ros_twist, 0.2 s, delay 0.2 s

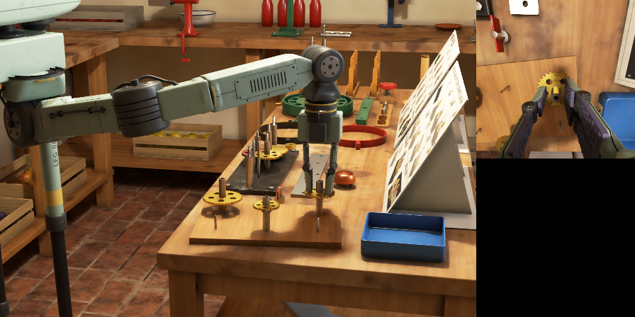R 803 215 80, 0 0 -100, 94 34 0, 28. Base. Camera 1512 -1152 603, -53 80 -29, 84 55 -1

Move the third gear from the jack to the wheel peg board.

twist: {linear: {x: 0.000, y: 0.000, z: 0.079}, angular: {x: 0.00, y: 0.00, z: 0.00}}
gripper: {position: 0.028}
cmd_vel: {linear: {x: 0.000, y: 0.000}, angular: {z: 0.00}}
